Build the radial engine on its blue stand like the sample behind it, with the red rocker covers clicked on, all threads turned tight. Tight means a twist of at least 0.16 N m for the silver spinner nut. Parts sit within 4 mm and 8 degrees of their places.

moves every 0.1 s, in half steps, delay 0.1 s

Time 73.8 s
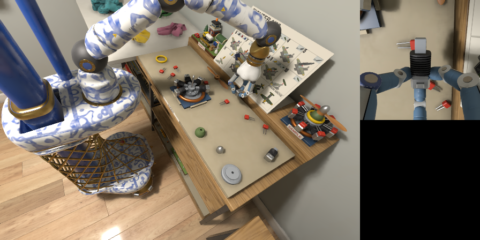C554 R577625386501600501599500484021t500480645i518511645m487508644e498541388

R407474507500476502500t500518491i480484486m516491490
R403494509500476502500t500519490i479483485m517490489
R405520507500476502500
R415540508500480502500m517490490
R433552505500484502500
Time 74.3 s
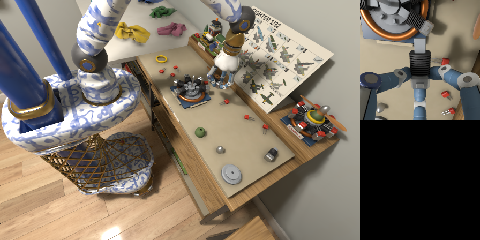C554 R552620387501600500600499507021t500481645i518510645m487507644e478524388

R454556505500488502500
R474546502
R488532501500498502500i479482485m516491490
R496516500t501517491i482483487m513492492
Rt501513494i486486491m508495496
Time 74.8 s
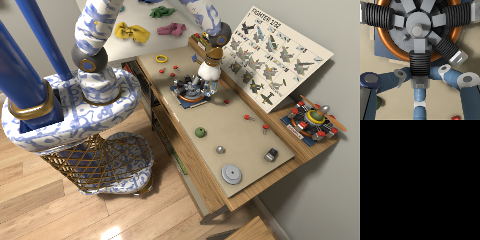C554 R541633388500600500599500516021t500480645i518510645m487507644e475522388

hold
R500500500t501514493
R500500500502500500500t501514493i486486490m508495496
R502500496502500502500
R504500494504502504500
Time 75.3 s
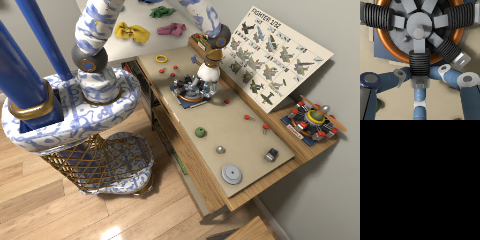C554 R540634388499600501599500516021t500480646i518510645m487507644e475523387

R504502494504502504500
R505504492504502504500t501515493i486485490m507495496
R502508494502502502500
R500516498
R500516502t501515493m506496497
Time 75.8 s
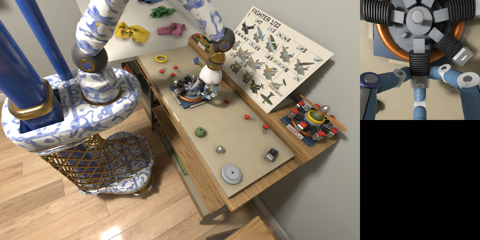C554 R541635387496600503599503515021t500480646i518510645m487507644e478524386

R500514502
R500512500
R498512500t501516492i485484489m508495496
R498510502t501518491i482483487m511493494
Rt501519490i480481485m514491492
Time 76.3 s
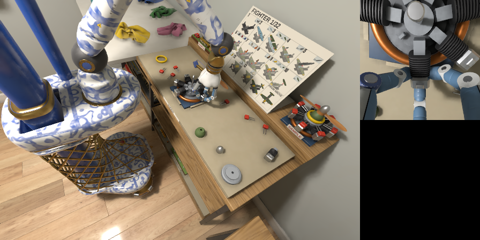C554 R542638387496600503599503515021t500480645i518510645m486508645e480525386

Rt501519490m515491491
R500502502t501519490
Rt501519490
R500494502
R500488502
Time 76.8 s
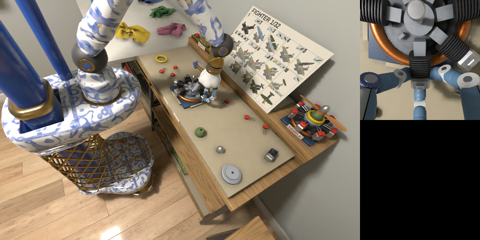C554 R542639387496600504599503515021t500481645i517510645m487508645e480526386

R498484502
R498482500t501513494i487484491m506496497
R500488500t501513494i488484491m505496497
Rt501514494i486483490
Rt501516492
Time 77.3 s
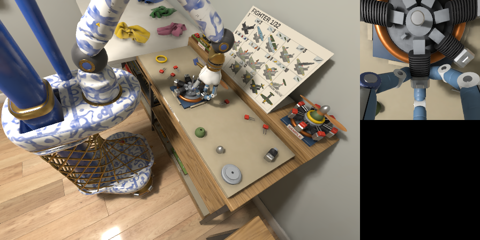C554 R541635387496600503599503515021t500480645i518510645m487507645e478524386

hold
R500500500498500500500
R500504500492500497500
R500510500486502493500
R500512502490502493500t501516492i485484489m504496498
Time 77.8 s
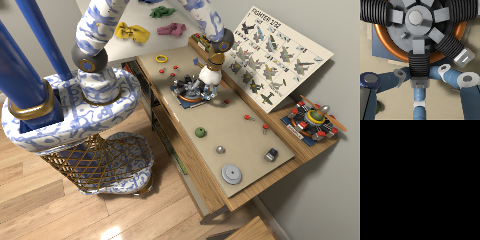C554 R541636387497600502599503515021t500480645i518509645m487507645e478524387

R500512502496500498500
R500512500t501515493
R500512500t501516492i483483487m508494495
Rt501518491i481481486m511493493
Rt501520490i480481485m514492492
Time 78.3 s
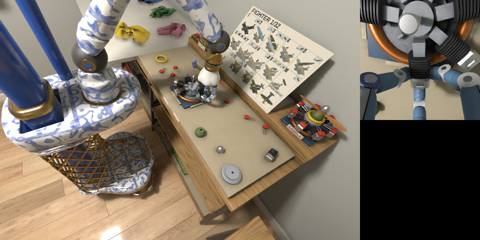C554 R542639387499600496599501514022t500480645i518510645m486507646e479525389

Rt501519490i481481486
Rt501517491i484482488m510494495
Rt501513493i487486491m507495496
Rt500505498i495495498m503498499
Rt500499500i500501500m499500500
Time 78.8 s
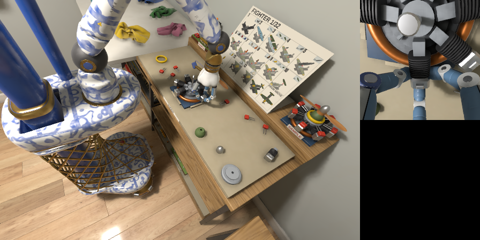C554 R542639387499600496599501514021t500480645i518510645m486507645e479525389

Rt500499500i501500500m499501500
Rt500498500i501500500m498501500
Ri501500500
R498498502
R498482502t500499500i501499499
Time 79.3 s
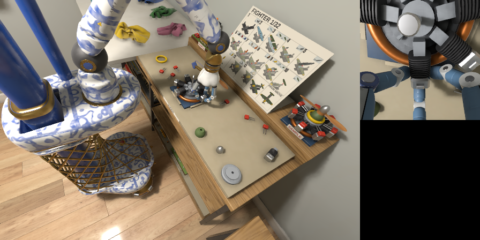C554 R542639387500600496599501514026t500478645i519512645m484508646e479525389

R500462500t500498500i502500499m498501500
R509450491500498500500t500493500i507502500m492505500
R521448482500494500500t500493501i507504502m491506501
R545460461500484502500t500496501i504503502
R566478441502476502500
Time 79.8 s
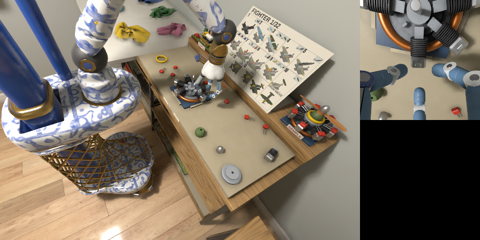C554 R545628384500600496598501518041t500470646i526514646m477513646e475523388

R579494430502468500500
R581504428502460500500m499501500
R579512428504458500500
R579520428504460500500
R577526431502466498500
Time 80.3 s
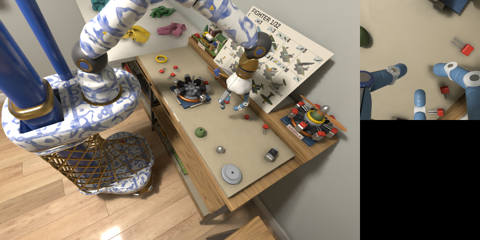C554 R566628365499600500587501549044t500470647i526515647m474515647e490534378

R571530439502472498500
R554530452500482498500
R536526469500490498500
R519514487
hold
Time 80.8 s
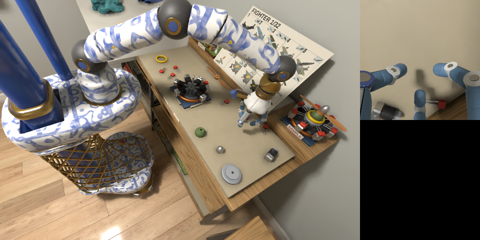C554 R581635352499600501576500565044t500470647i526515647m474515647e504552368

R500500500
hold
hold
B501493500
B502482500
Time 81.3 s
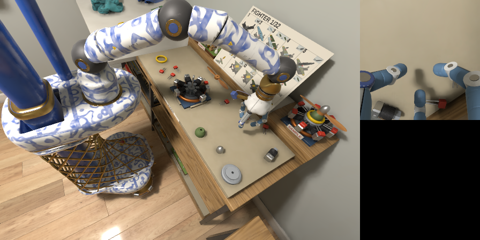C554 R581636352499600501576500565044t500470647i526515647m474515647e504553368

B503470500
B503461500
R500500498 B504454500
B504452500
B504453500
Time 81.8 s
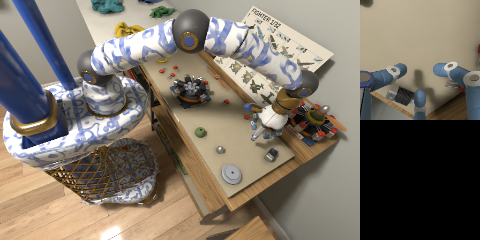C554 R592636335500600501576500565044t500470647i526515647m474515646e513553353

B504458500
B504466501
B502477500
B501490500
hold
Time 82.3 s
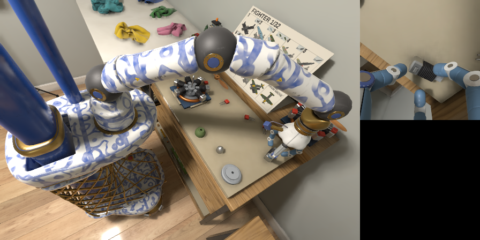C554 R602636320499600501576500565044t500470647i526515647m474515646e524553336

hold
hold
hold
hold
R500512500500498500500
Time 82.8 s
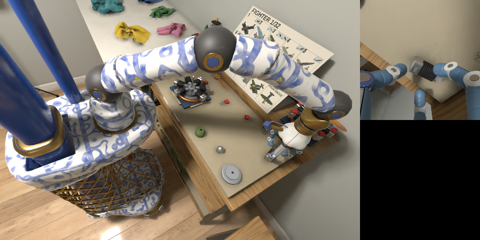C554 R602636320499600501576500565044t500470647i526515647m474515646e525553336

R500524498
R500532498
R500534498t500503500i498499500m502499500
R500530500t500505500i496498500m504498500
R500522500t500505500i496498500
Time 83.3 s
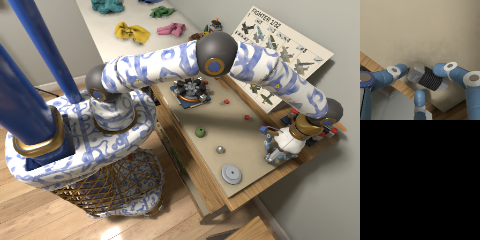C554 R602643320499600501575500566042t500472647i525515647m475514646e526555335

R500510500t500505500i496498500m504498500
R500502500t500505500i496497500m504498500
Rt500505500i496497500m504498500
Rt500499500i498499500m500499500
Rt500507497i490495496m510494496
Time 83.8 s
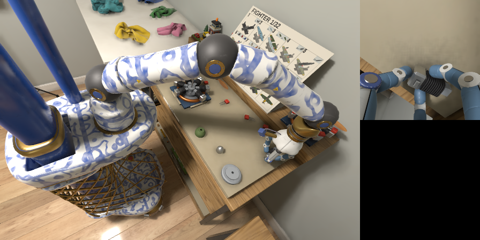C554 R602645320499600501575500566031t500479647i521512647m479512647e527556335

Rt500515493i480489489m520489489
Rt500521489i474486483m527485483
Rt500519490m526486484
R498496500t500516492i476488485m525488485
R496484504500498500500i476489486
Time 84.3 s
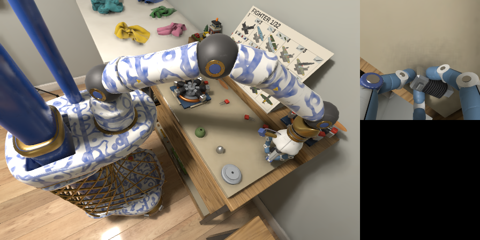C554 R602645320499600501575500566021t500484644i517509645m482509645e527556335

R489468509
R470458526500496500500
R449454544500492500500
R434456557500488500500
R427462563500484502500
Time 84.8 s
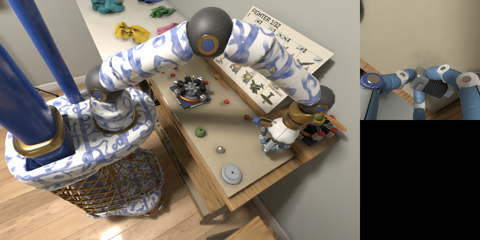C554 R593636327500600501572499569021t500484644i517509645m482509645e520545338

R423468565500482502500
R423474567502480502500i475489485m526489485
R421478566502476502500
R421480568500476502500
R421482568500476502500
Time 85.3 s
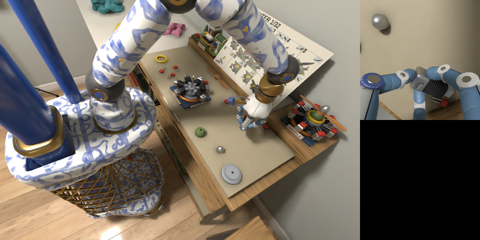C554 R572628344500600501558499582020t500485644i517509645m483509645e503527346

R421486568502474502500
R421490568502474502500
R421492568500476502500
R421496568500476502500t500514493i474490486
R421502568500478502500
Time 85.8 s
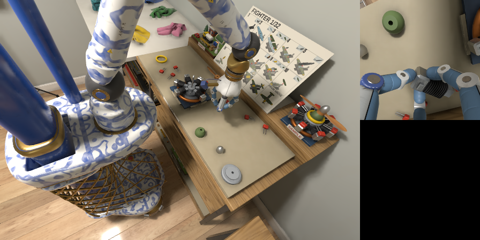C554 R550625363500600500538500593020t500485644i517509645m483509645e485517351

R423508569500480502500i474490485m527489484
R423514569502482502500
R429522561502488502500
R442528550502492502500m527490485
R459530535502494502500
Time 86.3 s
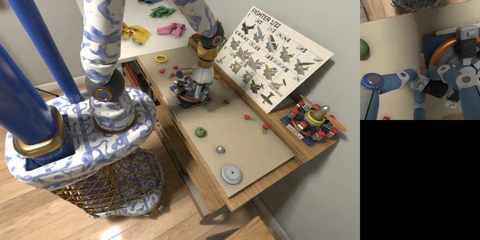C554 R530629380500600500523500597021t500485644i517510645m483510645e473514355

R476524520500496502500
R489514509
hold
hold
hold
hold
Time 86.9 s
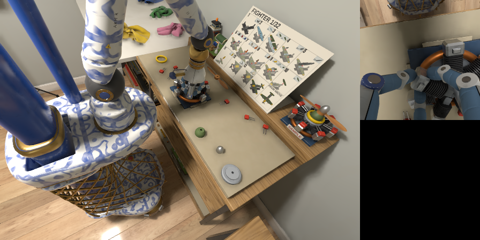C554 R525634384499600500520500598021t500485644i517510645m483510645e474514357

R500500496504500498500
R498500494506502498500t500512494i474491485m527490484
R499500492506502498500
R499504492
R498510494502500500500
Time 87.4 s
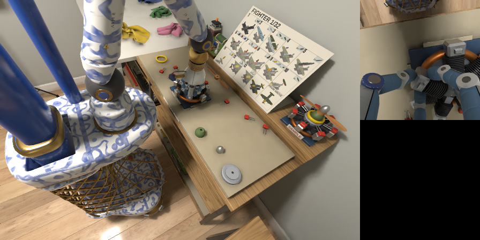C554 R525634383500600504521496598021t500485644i517510645m483510645e473514356

R498516498
R500516500
R500514500
R500512500
R500512500
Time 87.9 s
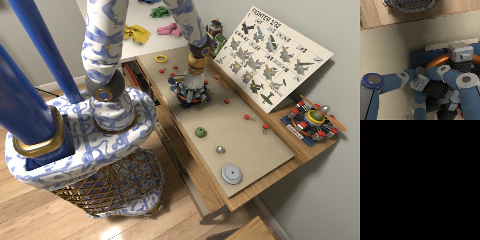C554 R525638382500600504521496598021t500485645i517510645m483510645e476514356

R500510502
Rt500512494i473491484
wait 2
Rt500506497i486495493m515495493
Rt500501500i499500500m501500500
Rt500499500i501500500m499501500
Rt500499500i501501500m499501500
Rt500498500i501501500m499501500
Rt500498500i501502500m499502500
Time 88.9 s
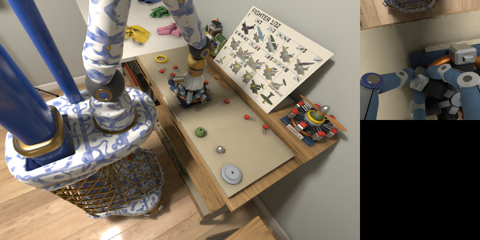C554 R525639382500600504521496598025t500483645i519510646m480510645e477515356

Rt500498500i501502500m499502500
hold
Ri501502500
Rm500502500
R500490500
R500472500i499500500
